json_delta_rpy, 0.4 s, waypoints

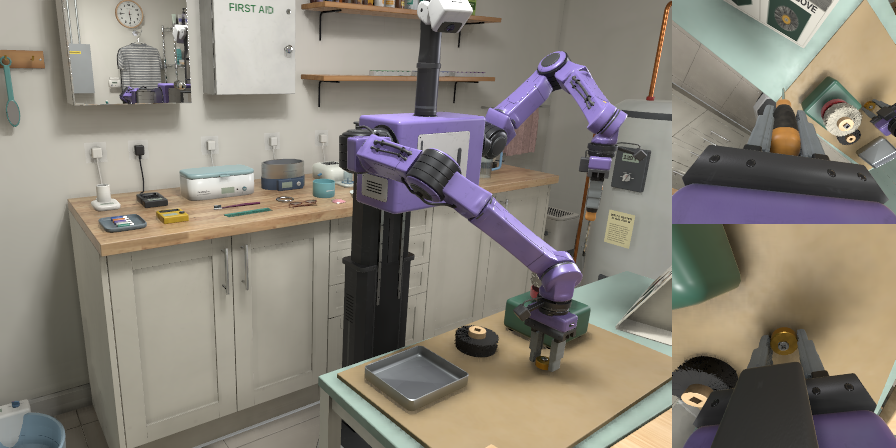R 555 -80 33, 0 0 -100, 100 -2 0, 38. L 422 266 322, 0 0 -100, 48 -88 0, 30. Base. Camera 1137 -1088 657, -77 56 -29, 58 81 2

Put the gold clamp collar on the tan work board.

{"right": {"position": {"x": 0.2, "y": -0.3, "z": -4.9}, "grip": 0.00}, "left": {"position": {"x": -0.2, "y": 0.0, "z": 0.3}, "grip": 0.23}}
